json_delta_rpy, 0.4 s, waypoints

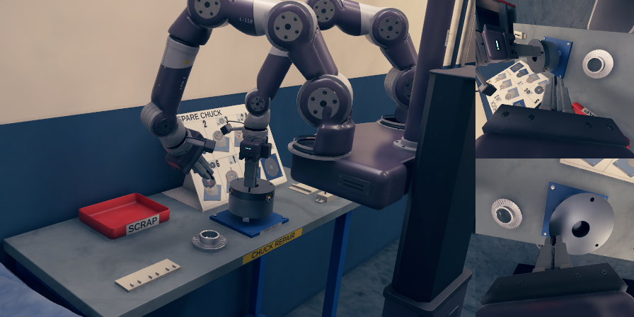R 350 61 140, 0 0 -100, 41 -91 0, 8. L 374 208 191, 2 -71 -71, -2 71 -71, 4. Base. Camera -486 1050 616, 64 -71 -30, -73 -68 7

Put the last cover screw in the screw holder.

{"right": {"position": {"x": -0.5, "y": -2.9, "z": 20.7}, "rotation": {"roll": -0.2, "pitch": 0.3, "yaw": -1.5}, "grip": 0.00}, "left": {"position": {"x": -0.2, "y": -0.2, "z": 0.2}, "grip": 0.00}}
